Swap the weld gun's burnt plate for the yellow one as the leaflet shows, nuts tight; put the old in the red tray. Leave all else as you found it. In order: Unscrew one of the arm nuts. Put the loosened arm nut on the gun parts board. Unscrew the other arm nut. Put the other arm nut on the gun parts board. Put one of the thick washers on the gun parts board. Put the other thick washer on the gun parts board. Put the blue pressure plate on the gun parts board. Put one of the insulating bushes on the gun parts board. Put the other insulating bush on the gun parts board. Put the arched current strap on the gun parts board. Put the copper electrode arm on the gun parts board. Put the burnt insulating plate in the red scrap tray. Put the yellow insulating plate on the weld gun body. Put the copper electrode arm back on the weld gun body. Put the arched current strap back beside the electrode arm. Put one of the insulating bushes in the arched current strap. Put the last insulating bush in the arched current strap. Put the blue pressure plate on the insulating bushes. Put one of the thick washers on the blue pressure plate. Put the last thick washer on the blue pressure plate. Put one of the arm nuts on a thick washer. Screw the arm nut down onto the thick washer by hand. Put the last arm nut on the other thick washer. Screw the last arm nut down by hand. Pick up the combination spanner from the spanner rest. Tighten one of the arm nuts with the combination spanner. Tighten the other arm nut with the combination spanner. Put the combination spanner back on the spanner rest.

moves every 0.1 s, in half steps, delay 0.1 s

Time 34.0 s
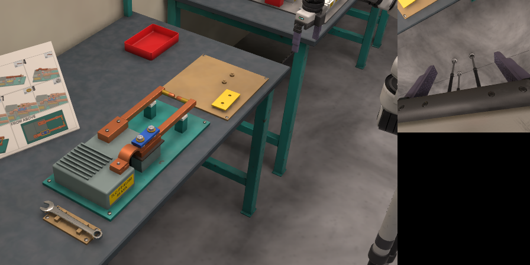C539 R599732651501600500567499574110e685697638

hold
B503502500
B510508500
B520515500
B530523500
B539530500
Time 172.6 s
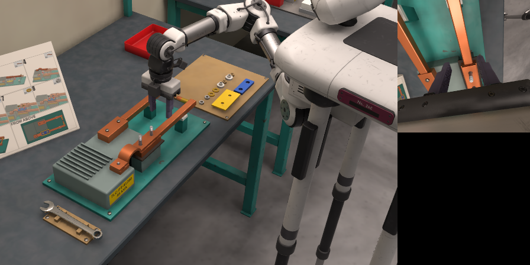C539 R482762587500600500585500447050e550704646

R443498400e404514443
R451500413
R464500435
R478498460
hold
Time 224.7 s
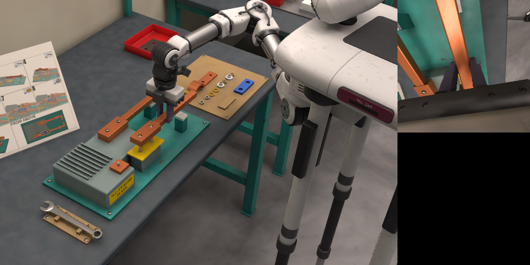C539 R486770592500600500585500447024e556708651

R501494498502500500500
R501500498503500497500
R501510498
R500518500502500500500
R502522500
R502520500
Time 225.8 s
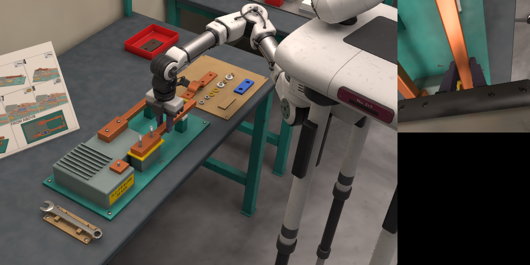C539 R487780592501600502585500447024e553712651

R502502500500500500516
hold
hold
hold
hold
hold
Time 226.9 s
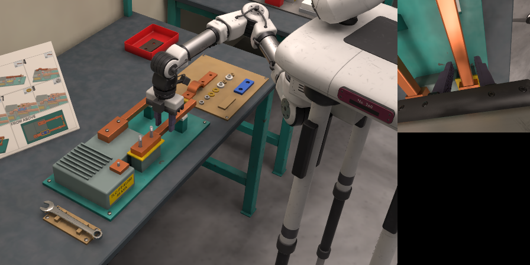C539 R487777592501600502585500447040e554710651

R500434500497500503500
R506444515499500502510
R515458544
R524478575
R529494596
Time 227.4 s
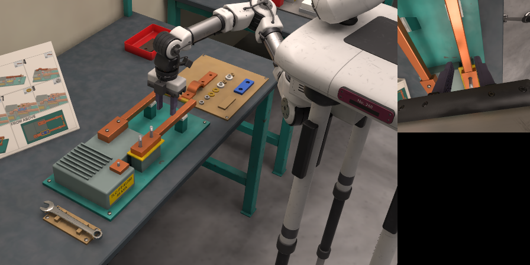C539 R488762596500600500585500447040e560705651

R533504605
R536506607
R535504605
R533506605
R534506607
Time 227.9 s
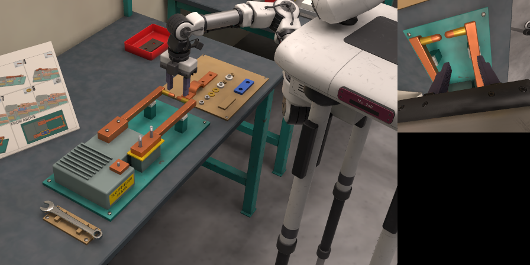C539 R496762622500600500585500447050e580710656

R534506607
R535504605
R535504605
R535506605
R534508607
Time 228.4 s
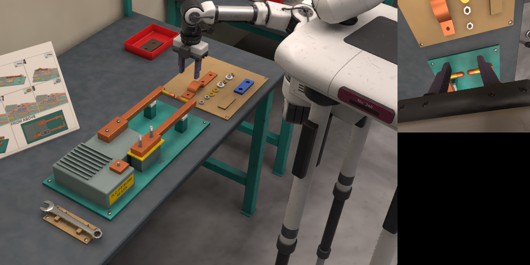C539 R505764649500600500585500447050e595714657

R533516603
R532528599
R529550586
R522574567
R514580542
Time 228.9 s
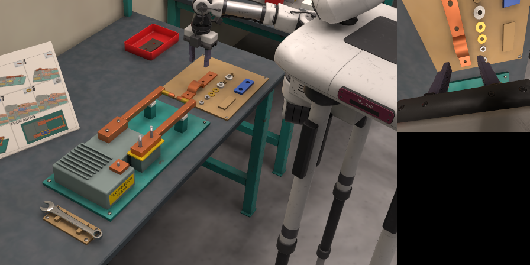C539 R514770674500600499585500447050e602720657

R507564521
R501538506
R500516500
hold
hold
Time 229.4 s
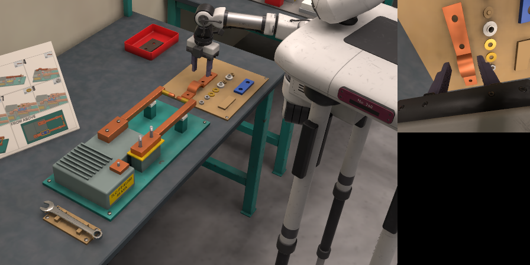C539 R515784680500600500585500447050e603726658

R500510502
R501520504
R503534505
R503542505
R503544503
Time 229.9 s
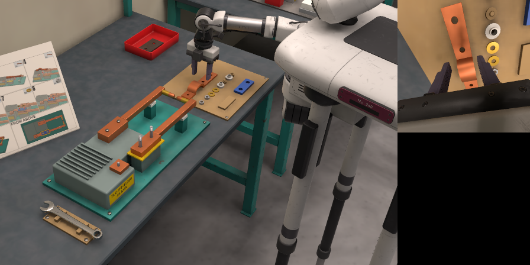C539 R516789681500600500585500447050e603728658

R502540500
R500532500
R500526500
R500516500
hold
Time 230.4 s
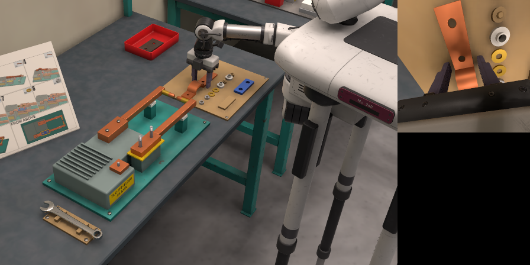C539 R516797681500600500585500447050e603733658

R500502500500500500460
R500502500500500500460
R500502500500500500460
hold
R500502500500500500460
R500502500500500500490
R500502500500500500490
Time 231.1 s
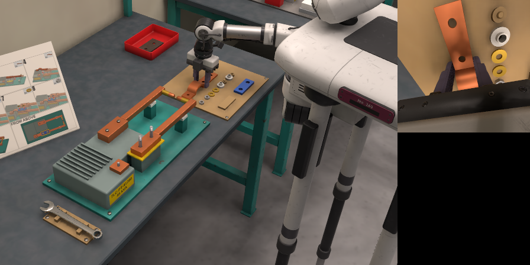C539 R516797681500600500585500447036e603733658

R500498500500500500490
R500490500
R500478500
R498460500
R500434500
R500406498
R499388496
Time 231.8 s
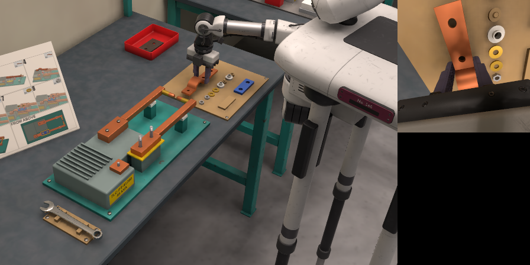C539 R516790681500600500585500447036e603729658

R496388491
R486402468
R476420442
R466450418
R460478402
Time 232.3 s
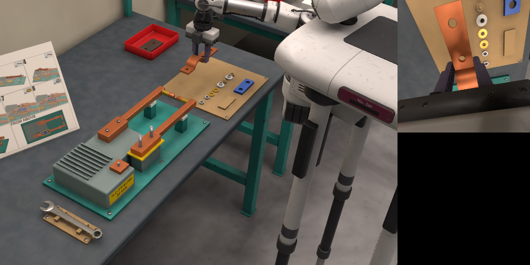C539 R514765675500600500585500447036e601716657

R457494397
R459498395
R459496395
R459496395
R457496395
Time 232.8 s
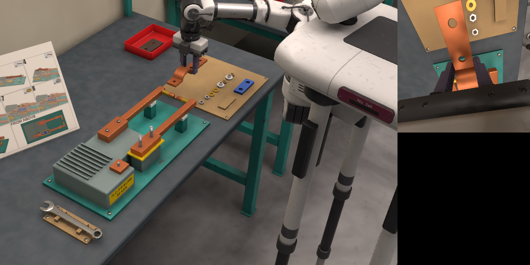C539 R503763649500600501585500447036e592712657

R459498395
R459496395
R459496397
R459496395
R459496395
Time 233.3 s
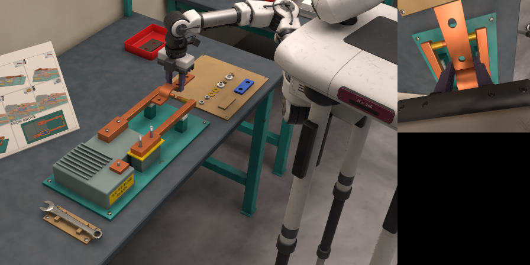C539 R492763622500600501585500447036e576708656

R459496395
R459496397
R459496397
R459496395e413498463
R459496395e414500459
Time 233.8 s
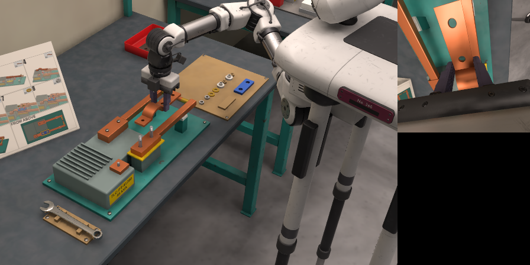C539 R481763596501600501585500447036e554704649

R459496395e416494450
R459494397498500500500
R462494400
R469496423
R480496449
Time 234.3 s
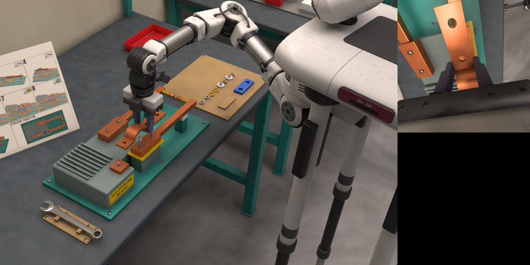C539 R471763569501600500585499447036e532703635

R490496476
hold
hold
hold
hold
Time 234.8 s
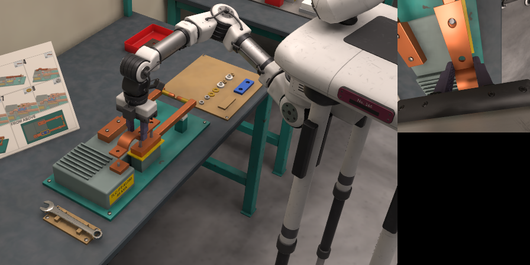C539 R468763562500600500585500447036e527703631

R500504502
R499512504
R499514504
R500510502
R502504500
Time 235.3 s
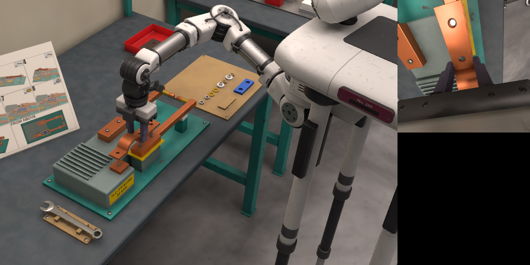C539 R468766563500600500585500447036e527704631

hold
hold
R500504500499498502500
R500512500
R500522500
R498526500
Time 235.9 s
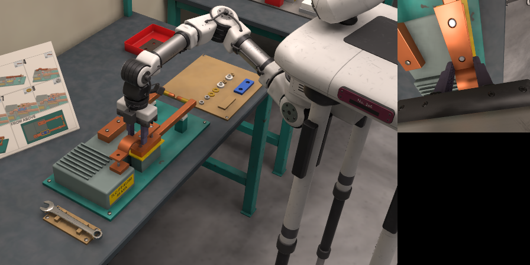C539 R468768563500600500585500448036e527706632

R500526500
R500522500500500500500
R500516500
R500512500
R500506500
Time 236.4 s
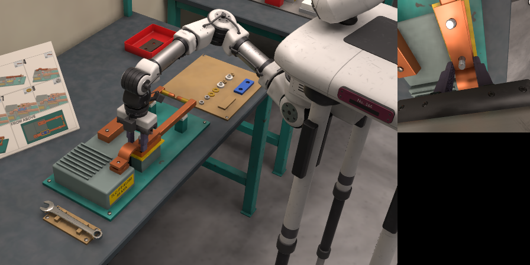C539 R468775563500600500585500448036e526709632

hold
R500498500
hold
R500502500500500500514
hold
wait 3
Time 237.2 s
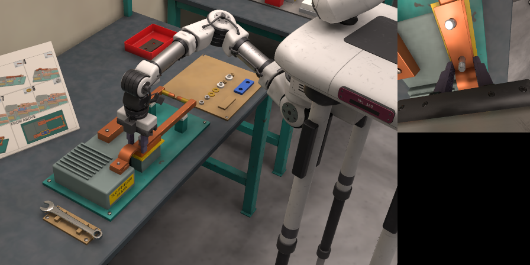C539 R468776563500600500585500448043e525709632

hold
R500496500
R500484500
R500466500
R502446500
R503436505500500500490
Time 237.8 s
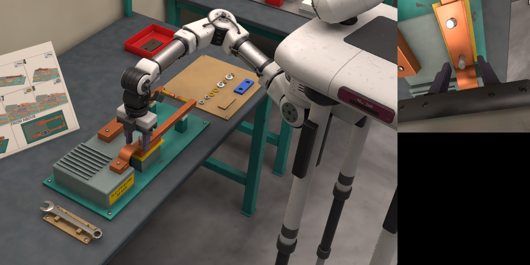C539 R468773563500600500585500448050e526708632

R517446529
R532466556
R546486580
R553498592
R554504598
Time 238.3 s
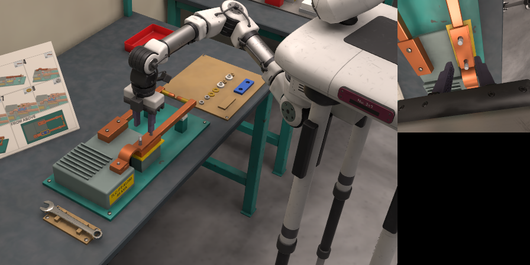C539 R473761573499600500585501448040e536703638

R555504600
R557504600
R557504600
R556504598
R554504598
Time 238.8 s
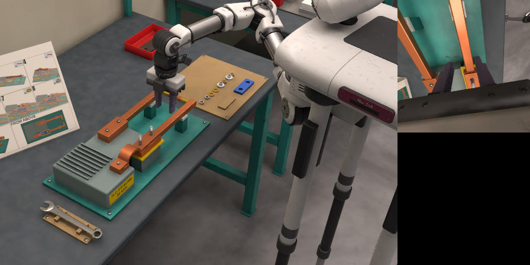C539 R488762598499600500585501448040e561706652

R556504598
R557504600
R556504598
R554504598
R554504598
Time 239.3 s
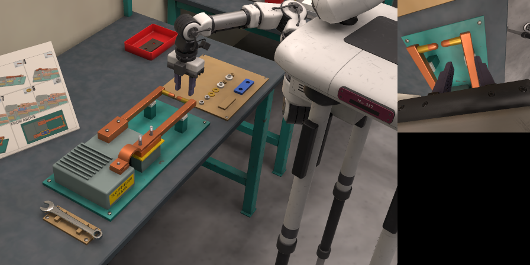C539 R502763623499600500585500448040e586711657

R557504600
R557502600
R557504600
R554504598
R556504598
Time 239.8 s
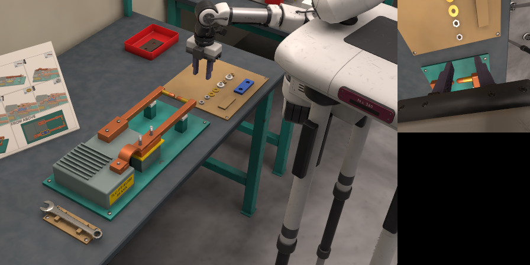C539 R517764649499600499585500448040e606716656

R556502598
R556502598
R554506598
R554512598
R553530592
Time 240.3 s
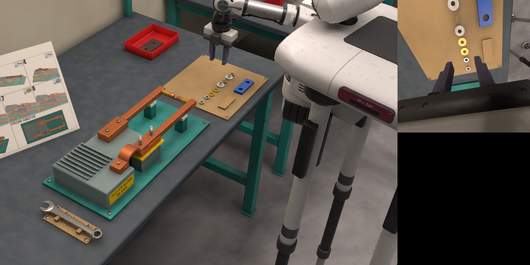C539 R531765674500600499585500448040e618719653

R548550581
R535576562502502500500
R522590540
R511580520
R504556507
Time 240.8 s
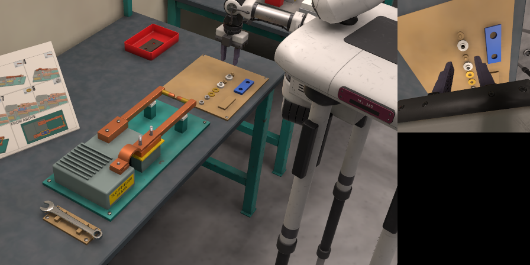C539 R542780692500600499585500447040e622728652

R500528500
hold
R500500500
hold
hold
R502506501
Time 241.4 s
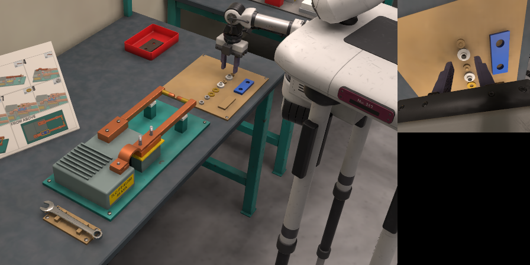C539 R542787693500600500585500447040e623731652

R502514501
R505526503
R503534503
R502534501
R500528502502500500500
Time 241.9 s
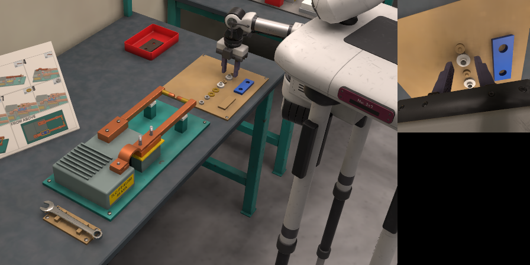C539 R543793693500600499585500447040e623734652

R500522500
R500518500
R500510500
hold
R500502500500500500460
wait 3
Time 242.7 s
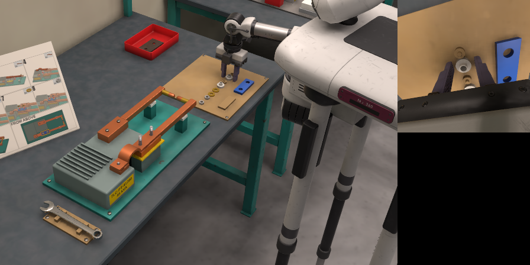C539 R543797693500600500585500447040e623736652

hold
hold
hold
R498496500
R498490500
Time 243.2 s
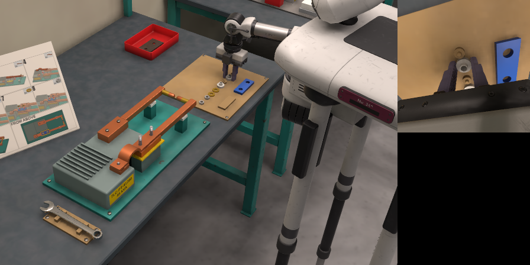C539 R543797693500600500585500447027e623736652

R500478500
R500464500
R500438500
R498414499
R493396487
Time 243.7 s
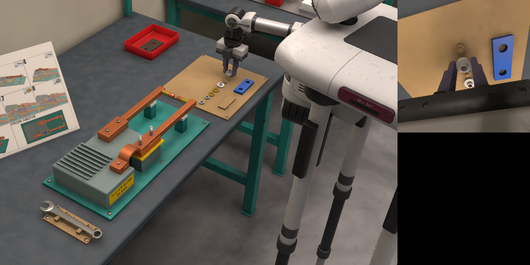C539 R543790693500600500585500447027e623732652

R486396475e490456500
R472410451e486462501
R459432430e484466502
R451460413
R446480404
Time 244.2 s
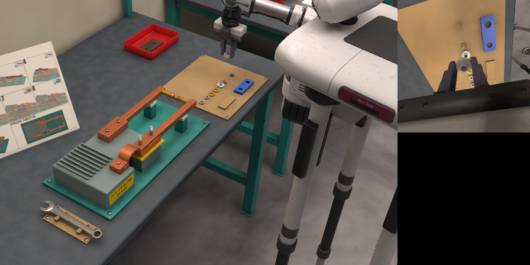C539 R538766684500600501585500447027e621721652

R443496400
R442500401498500500500
R443500400
R443500400
R443500400
